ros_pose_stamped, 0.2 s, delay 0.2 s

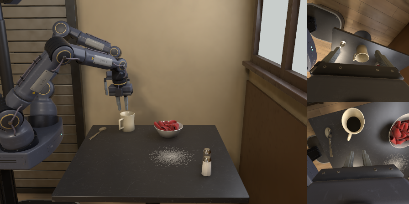R 500 78 898, 7 9 -99, 99 -13 6, 25. L 446 278 924, 4 -18 -98, 96 27 -1, 110. Camera 687 -1366 1365, -2 96 -29, 100 2 -1
right_pose: {position: {x: 0.5002, y: 0.0781, z: 0.8980}, orientation: {x: -0.750, y: -0.659, z: -0.058, w: 0.011}}
right_gripper: {position: 0.0254}
left_pose: {position: {x: 0.4456, y: 0.2784, z: 0.9243}, orientation: {x: 0.600, y: 0.794, z: -0.060, w: 0.073}}
left_gripper: {position: 0.1100}

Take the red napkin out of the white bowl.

right_pose: {position: {x: 0.6074, y: 0.0848, z: 0.8900}, orientation: {x: -0.714, y: -0.689, z: -0.120, w: -0.031}}
left_pose: {position: {x: 0.4302, y: 0.2975, z: 0.9376}, orientation: {x: 0.574, y: 0.816, z: -0.043, w: 0.056}}
